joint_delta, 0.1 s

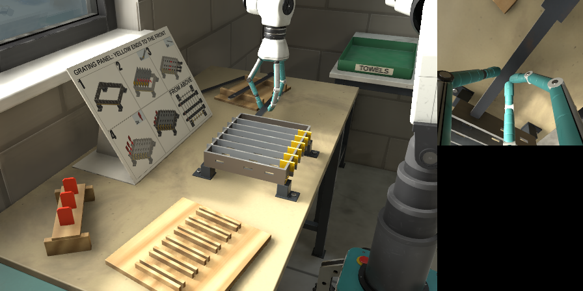R joints 102 39 -100 112 -86 80 65, 442 -62 58, -1 6 -100, -99 -12 0, 11, tips 0 -23 199, 1 4 199, -8 3 198. Torso joints 278. Base. Camera 76 1022 569, 38 -78 -49, -90 -44 0

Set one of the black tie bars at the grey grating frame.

R499491501498499499506499t500527490i491479492m510486494 B500500500
